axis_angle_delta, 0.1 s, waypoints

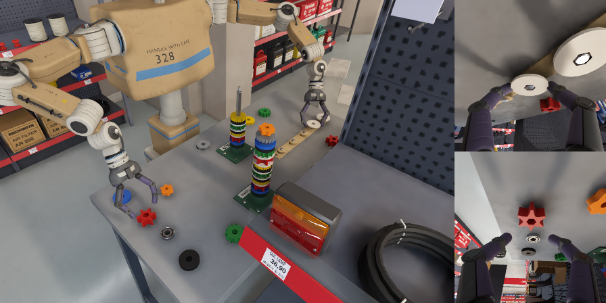R 421 -422 66, 50 1 -87, -3 100 0, 60, tips 0 -39 146, 0 38 147. L 524 382 24, 36 -35 -87, 69 73 -1, 54, tips 0 35 146, 0 -36 147. Base. Camera 987 -646 754, -53 55 -65, 71 70 1

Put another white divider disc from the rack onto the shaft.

right position: 0.0 0.0 0.0; gripper: 5.9; thumb: 0.0 0.0 0.0; index: 0.0 0.0 -0.1
left position: 0.0 0.0 1.0; rotation: -0.47 0.32 0.82 0.2; gripper: 3.9; thumb: 0.0 -0.9 -0.1; index: 0.0 1.4 -0.2
base: 0.1 0.0 0.0
